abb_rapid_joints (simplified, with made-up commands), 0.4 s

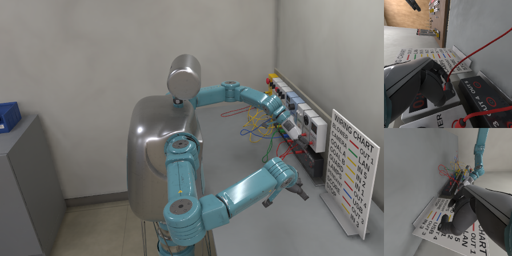R joints 103 98 -86 124 118 -48 -87, 441 -341 229, 67 0 -74, -1 100 0, 15, tips 17 26 106, 17 68 108, 6 43 74. L joints 93 32 -85 100 -117 43 153, 596 24 176, 66 0 -75, 0 100 0, 0, tips 18 -38 105, 20 -53 107, 6 -44 72. Torso joints 269. Base. Camera 70 -1213 921, 4 90 -44, 99 -9 -9
T_ROB_R: MoveAbsJ [103.1,98.2,-86.1,124.3,118.4,-47.9,-86.9], v10, fine, tool0;
T_ROB_R: g_MoveTo 14.6;
T_ROB_R: Set_thumb [17.3,25.9,106.2];
T_ROB_R: Set_index [17.2,67.9,107.7];
T_ROB_R: Set_middle [6.1,43.0,73.8];
T_ROB_L: MoveAbsJ [93.0,31.9,-84.9,100.1,-117.4,43.2,152.8], v10, fine, tool0;
T_ROB_L: g_MoveTo 0.0;
T_ROB_L: Set_thumb [18.3,-37.8,104.9];
T_ROB_L: Set_index [20.0,-53.4,106.7];
T_ROB_L: Set_middle [6.2,-43.7,72.4];
Set_torso [269.0];
Set_base [0.0,0.0,0.0];

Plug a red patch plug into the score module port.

T_ROB_R: MoveAbsJ [103.1,97.9,-86.2,124.1,118.3,-47.8,-86.9], v10, fine, tool0;
T_ROB_R: g_MoveTo 14.8;
T_ROB_R: Set_thumb [17.2,25.8,106.3];
T_ROB_R: Set_index [17.4,68.0,107.6];
T_ROB_R: Set_middle [6.1,43.3,73.2];
T_ROB_L: MoveAbsJ [93.3,31.1,-84.8,97.4,-115.6,42.7,150.4], v30, fine, tool0;
T_ROB_L: Set_thumb [19.9,-51.7,97.1];
T_ROB_L: Set_index [22.0,-38.9,97.5];
T_ROB_L: Set_middle [6.1,-43.7,68.5];
